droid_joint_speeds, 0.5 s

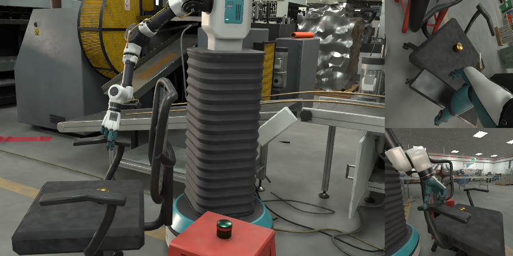R joints -54 41 73 -15 -4 55, -1 -550 631, -31 -18 -93, 95 -17 -28, 96, tips 15 -13 123, 23 106 124, 6 106 125, -10 40 66, -21 39 60. Torso joints 381. Camera 1766 -645 1165, -93 25 -26, 26 97 3

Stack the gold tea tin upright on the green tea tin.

[-0.01, 0.00, 0.00, -0.05, 0.01, 0.06, 0.01, 0.000, 0.000, 0.000, 0.000, 0.000, 0.000, 0.000, 0.000, 0.000, 0.000, 0.000, 0.000, 0.000, 0.000, 0.000, 0.000]
